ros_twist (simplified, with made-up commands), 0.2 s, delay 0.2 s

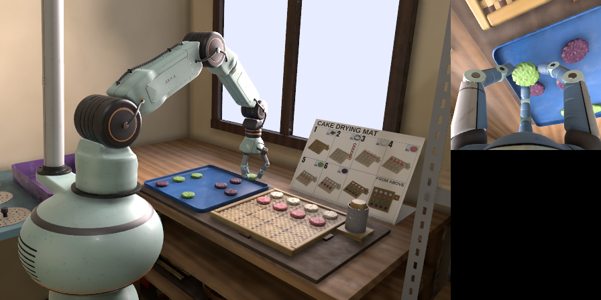R 600 83 871, 0 1 -100, -65 76 1, 46, tips 0 -31 146, 27 16 147, -27 15 147. Base. Camera -440 -858 1349, 67 70 -26, 73 -69 2

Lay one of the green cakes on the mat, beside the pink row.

twist: {linear: {x: -0.111, y: -0.100, z: 0.007}, angular: {x: 0.00, y: 0.00, z: -0.29}}
gripper: {position: 0.031}
thumb: {thumb_x: 0.000, thumb_y: 0.000, thumb_z: 0.000}
index: {index_x: 0.000, index_y: 0.000, index_z: 0.000}
middle: {middle_x: 0.000, middle_y: 0.000, middle_z: 0.000}
cmd_vel: {linear: {x: 0.000, y: 0.000}, angular: {z: 0.00}}
